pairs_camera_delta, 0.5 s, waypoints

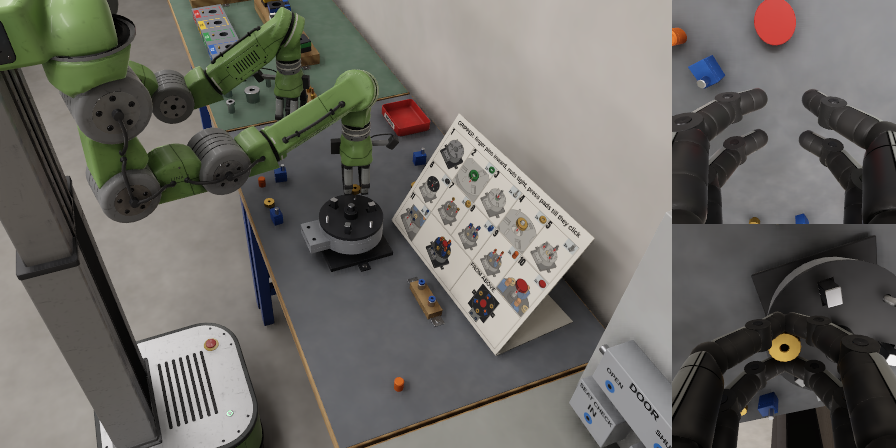R 43 -82 1362, 1 72 70, 8 69 -72, 0, tips 19 -4 147, 18 6 147, -18 6 146, -18 -5 146. L -111 -265 1551, 1 71 70, 22 -68 69, 25, tips 19 21 147, 18 -20 146, -18 -21 147, -18 21 146. Base. Camera 1012, -1 -72 -70

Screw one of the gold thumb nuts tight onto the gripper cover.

R: position x=+1 y=+9 z=+8 rotation rx=+0.1 ry=+0.1 rz=-0.1 thumb thumb_x=+0 thumb_y=+14 thumb_z=-7 index index_x=+0 index_y=-21 index_z=-11 middle middle_x=+0 middle_y=-19 middle_z=-10 ring ring_x=+0 ring_y=+19 ring_z=-10 | L: position x=+0 y=+0 z=+0 grip=+1 thumb thumb_x=+0 thumb_y=+0 thumb_z=+0 index index_x=+0 index_y=+0 index_z=+0 middle middle_x=+0 middle_y=+0 middle_z=+0 ring ring_x=+0 ring_y=+0 ring_z=+0 | base forward=+0 left=+0 turn_left=+0.0
